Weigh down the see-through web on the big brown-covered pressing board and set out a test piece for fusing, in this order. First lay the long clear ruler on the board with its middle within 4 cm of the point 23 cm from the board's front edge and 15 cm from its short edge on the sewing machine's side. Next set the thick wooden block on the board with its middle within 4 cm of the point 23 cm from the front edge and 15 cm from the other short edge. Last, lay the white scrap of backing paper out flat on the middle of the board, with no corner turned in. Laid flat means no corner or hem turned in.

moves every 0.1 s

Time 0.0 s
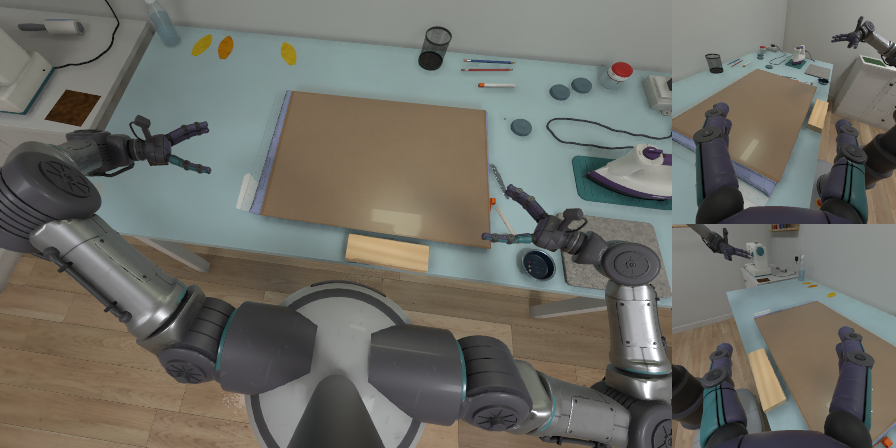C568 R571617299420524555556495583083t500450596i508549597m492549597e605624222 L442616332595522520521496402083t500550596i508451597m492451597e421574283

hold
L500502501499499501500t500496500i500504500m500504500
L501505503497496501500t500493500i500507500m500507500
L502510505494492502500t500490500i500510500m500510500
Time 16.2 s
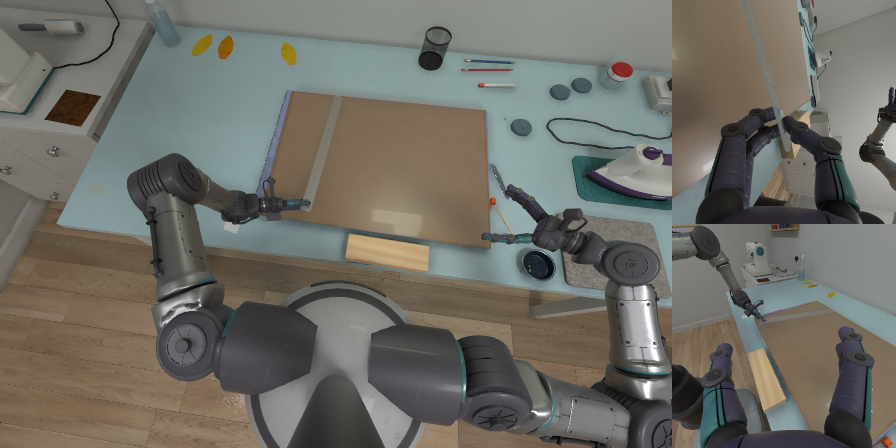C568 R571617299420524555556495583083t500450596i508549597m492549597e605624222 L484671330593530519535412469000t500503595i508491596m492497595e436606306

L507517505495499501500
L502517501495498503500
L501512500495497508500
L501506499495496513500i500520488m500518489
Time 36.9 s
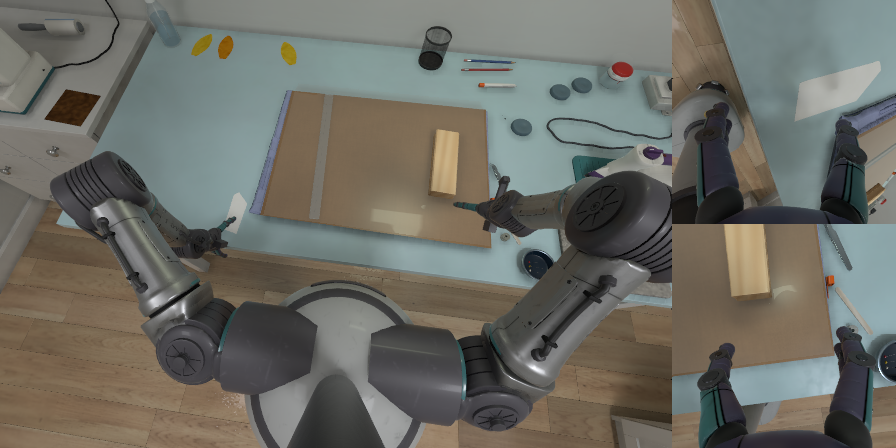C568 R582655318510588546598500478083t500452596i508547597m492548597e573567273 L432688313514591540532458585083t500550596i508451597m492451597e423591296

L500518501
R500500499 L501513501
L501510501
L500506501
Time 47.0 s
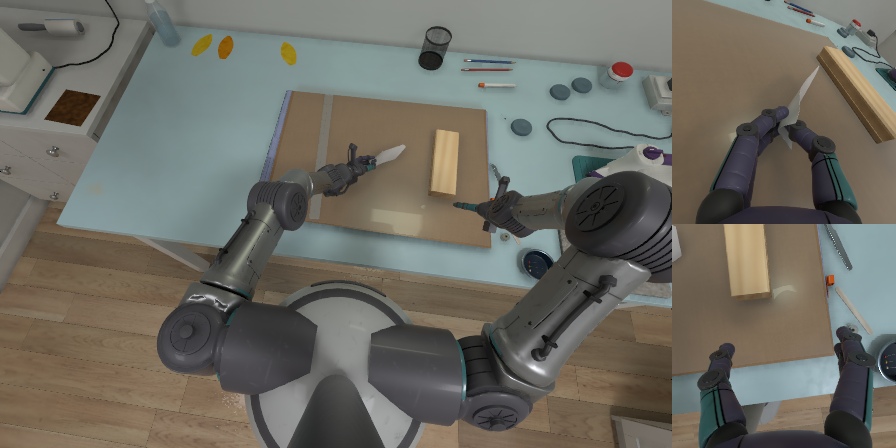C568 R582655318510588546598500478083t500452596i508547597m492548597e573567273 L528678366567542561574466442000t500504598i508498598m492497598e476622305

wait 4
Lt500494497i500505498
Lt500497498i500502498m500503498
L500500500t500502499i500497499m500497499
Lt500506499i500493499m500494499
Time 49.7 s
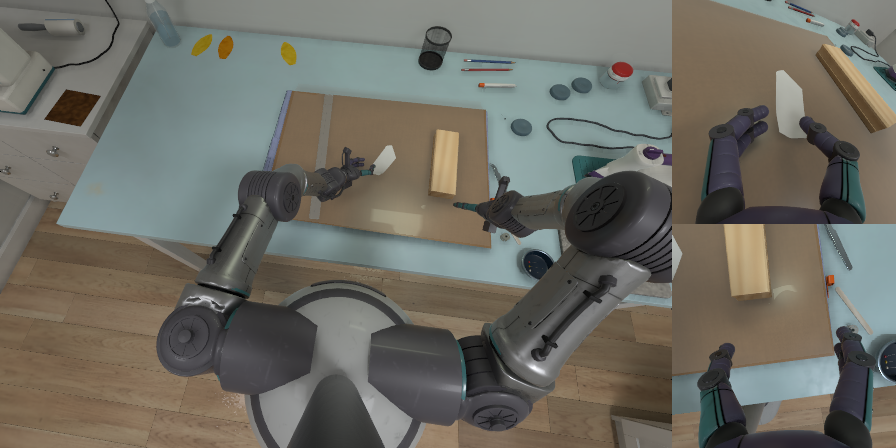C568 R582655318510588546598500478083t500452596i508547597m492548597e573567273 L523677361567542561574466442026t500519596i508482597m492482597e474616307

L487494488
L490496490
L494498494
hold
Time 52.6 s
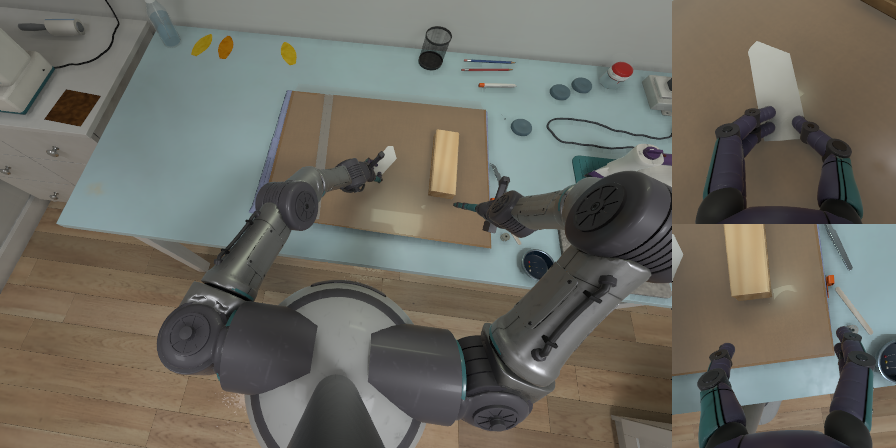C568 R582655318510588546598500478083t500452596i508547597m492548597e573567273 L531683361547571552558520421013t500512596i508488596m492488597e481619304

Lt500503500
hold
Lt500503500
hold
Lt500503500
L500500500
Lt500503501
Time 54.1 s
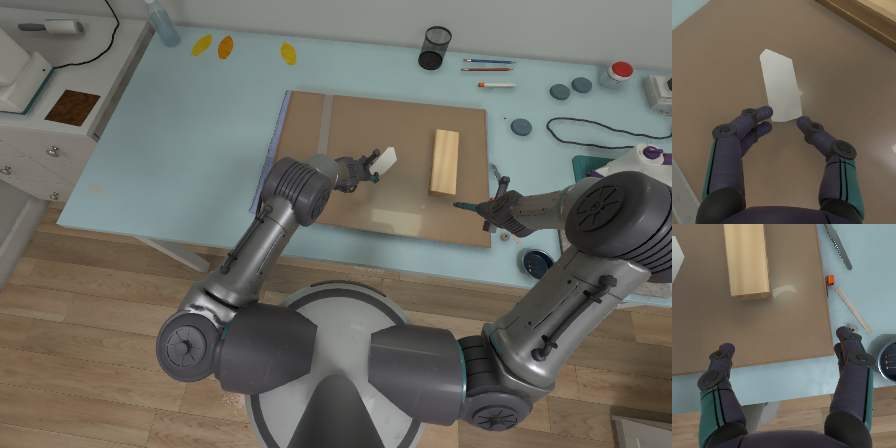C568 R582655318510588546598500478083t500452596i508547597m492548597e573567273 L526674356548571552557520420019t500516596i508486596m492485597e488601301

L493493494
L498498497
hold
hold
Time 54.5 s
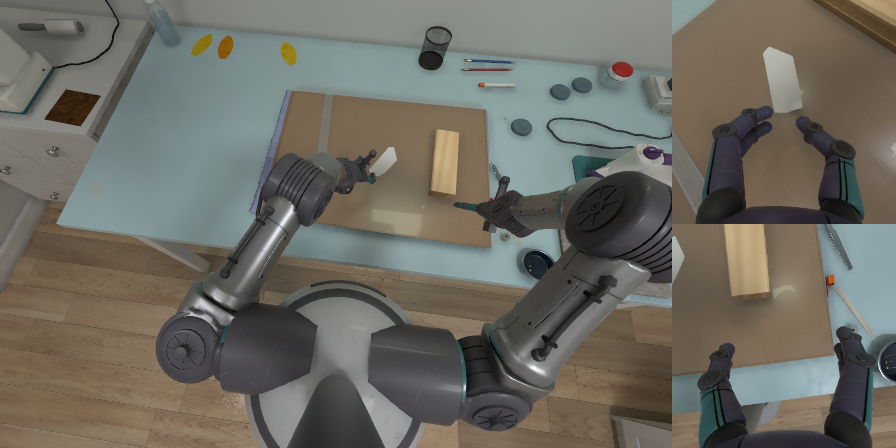C568 R582655318510588546598500478083t500452596i508547597m492548597e573567273 L524672354547571552558520421019t500516596i508486596m492485597e489597300

L510505506t500496500i500503500m500503500
L518510513t500494500i500504500m500505500
L517514513i500504500
L511515510500500500500t500495500i500504500m500505500
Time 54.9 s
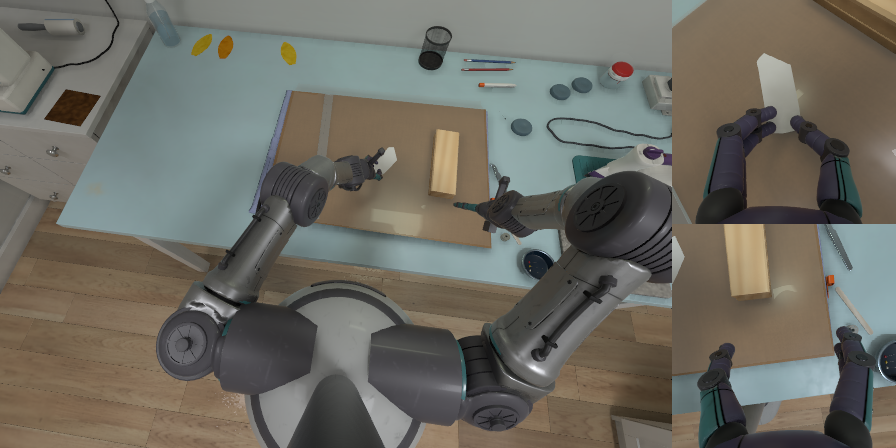C568 R582655317510588546598500478083t500452596i508547597m492548597e573567273 L530677359547571552557520421010t500510596i508489596m492489597e486606302

L505515506t500498499i500501500m500501500
L501515503t500498499i500501500m500501500
L500511500
L500506500t500502500i500499500m500499500
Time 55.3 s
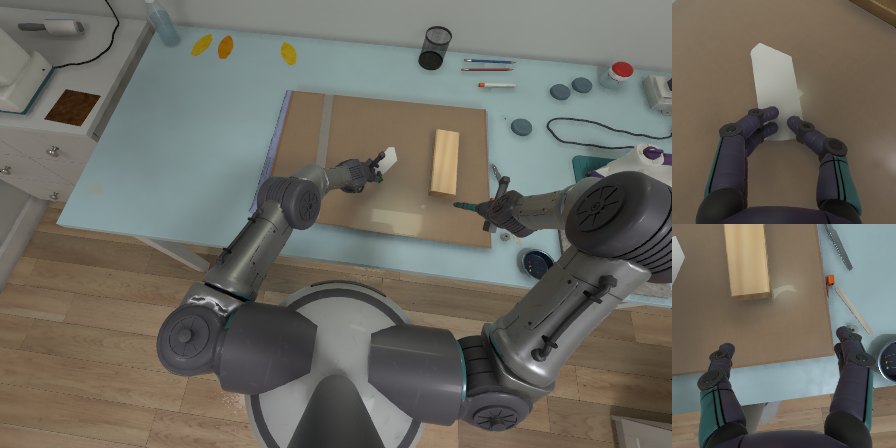C568 R582655318510588546598500478083t500452596i508547597m492548597e573567273 L531682360547571552557520421006t500508595i508490596m492491597e482616304

L500503500t500505500i500498500m500497500
L500503499t500503500i500499500m500498500
Lt500505500i500496500m500496500
L501501500
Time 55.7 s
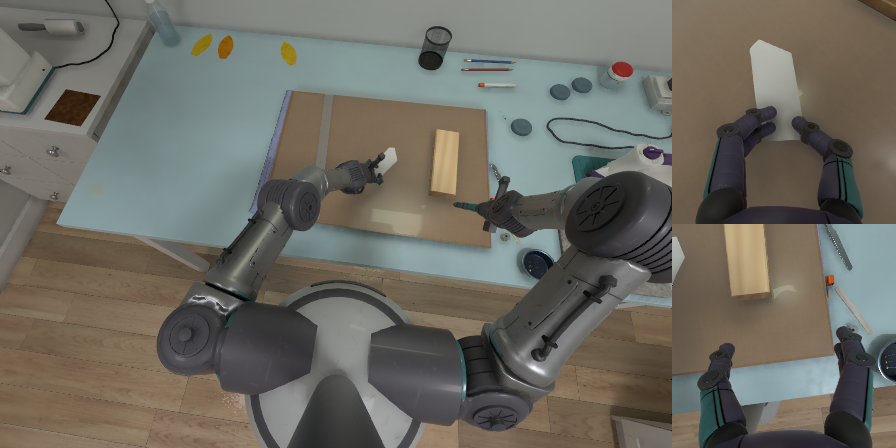C568 R582655318510588546598500478083t500452596i508547597m492548597e573567273 L531683360547571552557520421013t500513595i508488596m492488596e482618304

Lm500496500
Lt500503501
hold
Lm500499500
Lt500503501m500501500
Lt500504501m500501500
hold
Lt500505502
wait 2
Lt500505502
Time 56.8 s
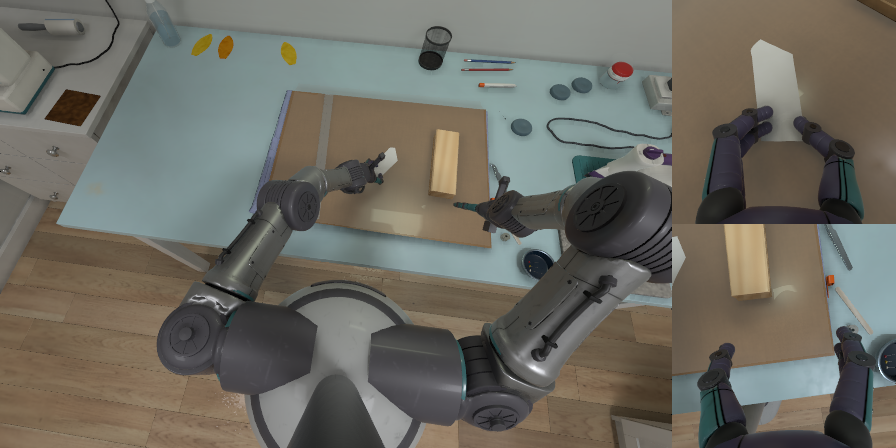C568 R582655318510588546598500478083t500452596i508547597m492548597e573567273 L531683360547571552557520421017t500514596i508486597m492486596e482618304

hold
Lt500506502
hold
hold
Lt500507501
hold
hold
hold
hold
hold
hold
hold
hold
Lt500507502
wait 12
L500491498
L498481496
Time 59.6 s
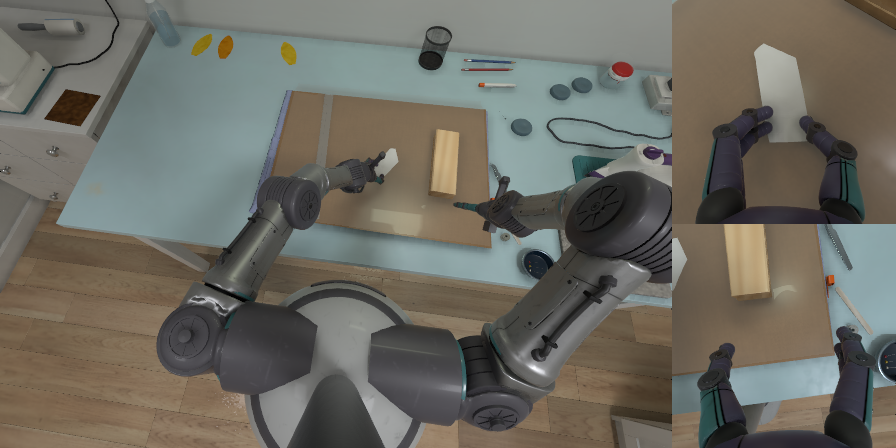C568 R582655317510588546598500478083t500452596i508547597m492548597e573567273 L531680359547571552557520420023t500520597i508486597m492486596e482616304

L492475495499498500500t500499500
L485475493498496500500t500498499i500497500m500497500e509459494
L476478488496494500500t500501498i500494500m500494500
L468481484495493499500t500506499i500491500m500491500
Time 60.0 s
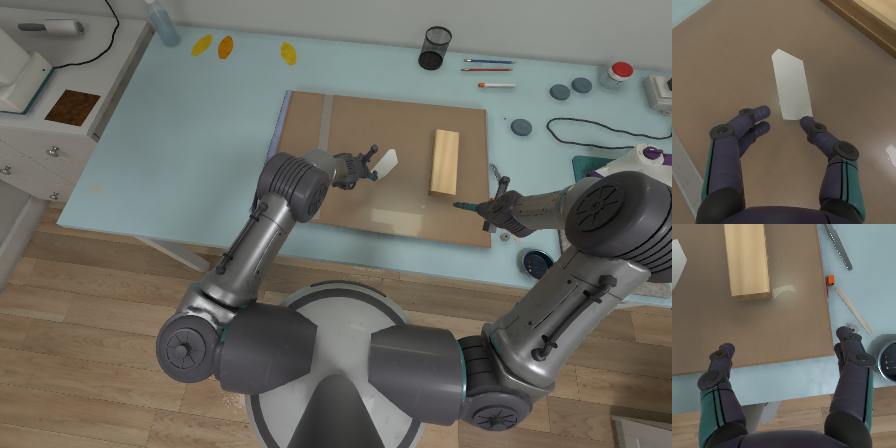C568 R582655318510588546598500478083t500452596i508547597m492548597e573567273 L525672356545573552561517423024t500519597i508483597m492484597e486599301

L462482481495491499500t500509499i500489500m500489500e495462492
L460483479494490499500t500511500i500488500m500488500
L460484478494491499500t500511500i500488500m500488500
L459484478494491499500t500512500i500488500m500488500
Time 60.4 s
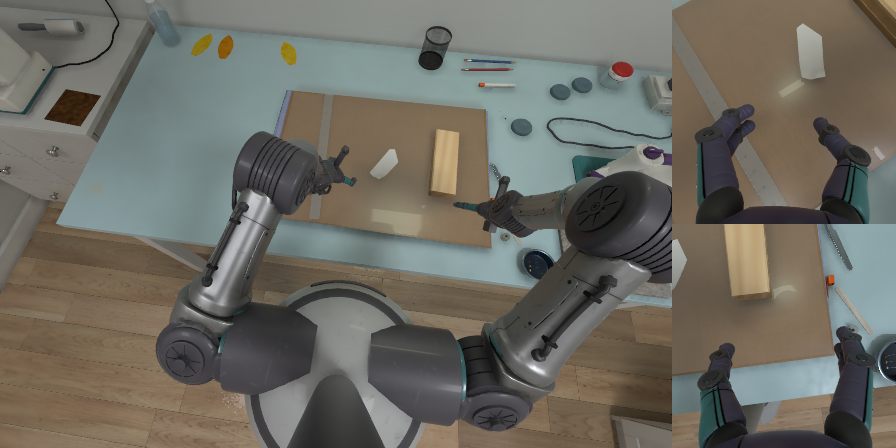C568 R582654318510588546598500478083t500452596i508547597m492548597e573567273 L506663347538577552573509432052t500532596i508469597m492469597e483583298

L458484479493490499500t500510500i500489500m500489500
L459484480493490499500t500507500
L464486481494492499500
L470488484495493499500
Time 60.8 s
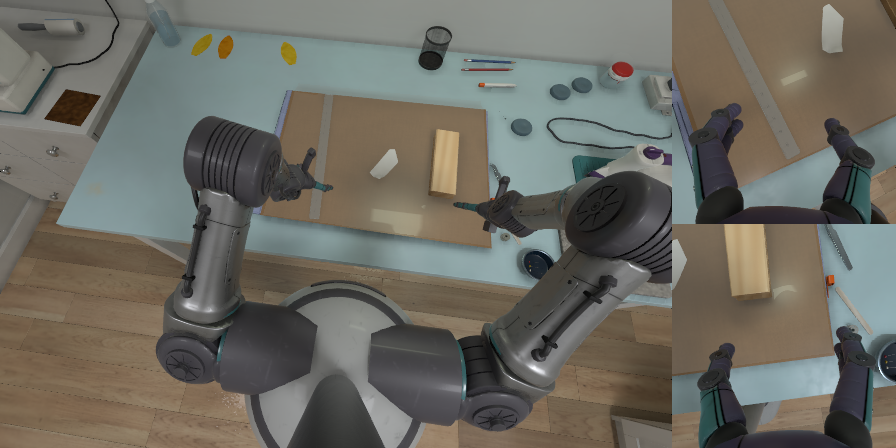C568 R582654318510588546598500478083t500452596i508547597m492548597e573567273 L489657339533581549581502442069t500541596i508460597m492460597e474572295

L478492489497495500500
L487495494498497500500
L495498497
hold
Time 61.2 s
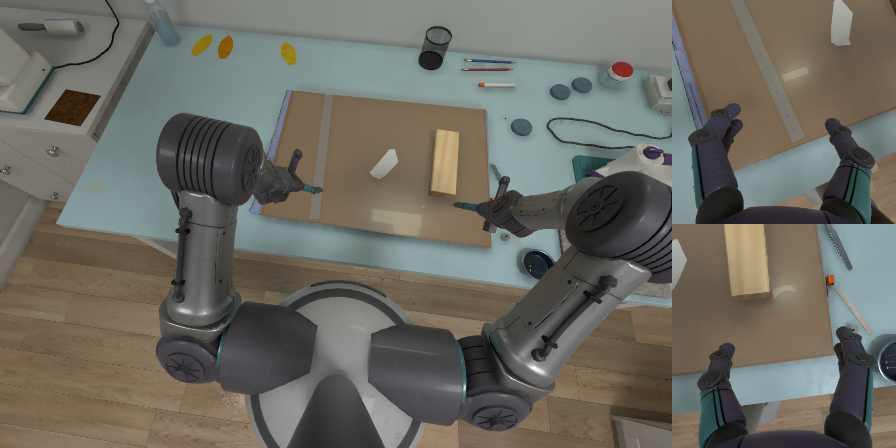C568 R582654318510588546598500478083t500452596i508547597m492548597e573567273 L484655336531582548584500445070t500541596i508460597m492460597e470568293

L500500500
hold
hold
hold
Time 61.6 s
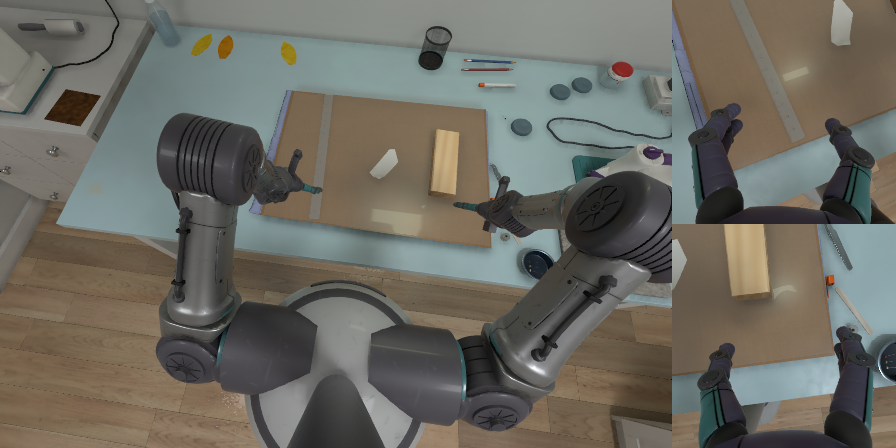C568 R582654318510588546598500478083t500452596i508547597m492548597e573567273 L484655336531582548584500445070t500541596i508460597m492460597e470568293

hold
hold
hold
hold
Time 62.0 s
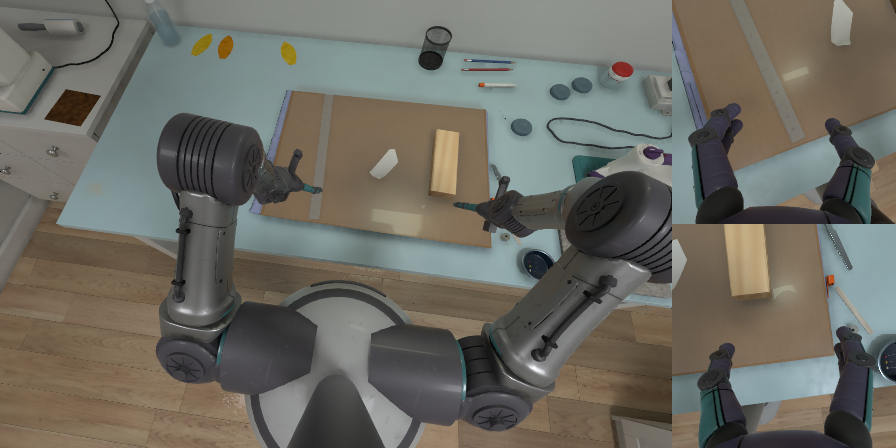C568 R582654318510588546598500478083t500452596i508547597m492548597e573567273 L484655336531582548584500445070t500541596i508460597m492460597e470568293

done
